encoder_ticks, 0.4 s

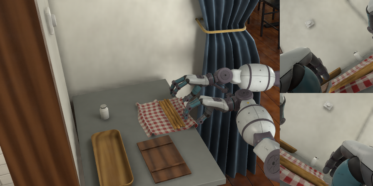R joints 8 27 2 108 63 -16 -36, 679 -309 890, 73 20 -66, 63 18 76, 48, tips 21 20 153, 29 87 155, 6 89 155. L joints 49 11 -81 101 -53 -98 86, 622 -120 889, 73 20 -65, -63 -18 -76, 53, tips 21 -16 154, 30 -89 155, 6 -89 154. Torso joints 525. Base. Camera 653 1311 1912, 11 -85 -52, -99 -8 -9
2135,2356,2071,3282,2769,1868,1642,48,21,20,153,29,87,155,6,89,155,2604,2176,1132,3195,1450,934,3023,53,21,-16,154,30,-89,155,6,-89,154,525,0,0,2048

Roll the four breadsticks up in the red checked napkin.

2131,2363,2066,3280,2779,1879,1637,40,21,20,153,29,77,155,6,81,155,2601,2176,1130,3193,1446,934,3026,44,22,-17,154,30,-80,155,6,-81,154,525,0,0,2048
